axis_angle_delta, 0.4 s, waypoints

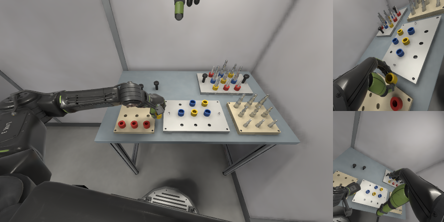R 424 43 495, 0 0 -100, 100 0 0, 96, tips 15 -12 123, 21 106 124, 4 106 125, -13 107 122, -28 104 102. L 451 123 83, 0 0 -100, -91 41 0, 27, tips 16 -25 124, 23 -68 125, 7 -66 125, -10 -41 57, -21 -40 52. Base. Camera 98 16 551, 62 11 -77, 18 -98 0

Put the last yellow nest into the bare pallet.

right position: 0.0 0.0 0.0; rotation: 1.00 -0.04 -0.07 0.1; thumb: 0.0 0.0 0.0
left position: -0.2 -9.6 -0.2; rotation: 0.02 -0.14 -0.99 2.4; gripper: 1.3; thumb: 0.1 -1.3 -0.3; index: -0.1 0.6 -0.2; middle: 0.0 0.8 -0.3; ring: -0.1 -0.1 -0.1; little: 0.0 -0.1 -0.1
base: 0.0 0.0 0.0
